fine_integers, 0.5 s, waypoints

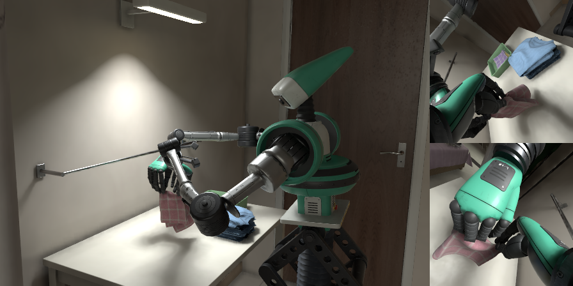R 534 120 1011, 1 3 -100, 6 100 3, 0, tips 15 40 124, 22 51 126, 7 50 126, -12 47 122, -28 49 109. L 454 121 1011, 21 -5 -98, 6 100 -4, 0, tips 13 -43 124, 18 -57 125, 2 -51 126, -12 -47 122, -28 -49 110. Base. Camera -242 1321 1414, 42 -90 -15, -91 -42 1
53407,12048,101099,894,31309,510,0,1507,4021,12425,2206,5077,12577,683,5020,12572,-1228,4686,12181,-2788,4867,10915,45361,12133,101117,784,29226,-682,0,1321,-4270,12433,1848,-5688,12520,182,-5051,12553,-1217,-4717,12188,-2754,-4932,10965,0,0,0

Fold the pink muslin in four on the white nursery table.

54662,3007,100924,894,31310,486,0,2041,7851,10225,1867,2914,11446,484,3794,11944,-1227,4706,12177,-2791,4939,10913,46402,3115,100985,762,29172,-711,0,2009,-8098,10172,1981,-3545,11557,480,-3946,11941,-1218,-4767,12154,-2760,-4925,10965,-1,0,1
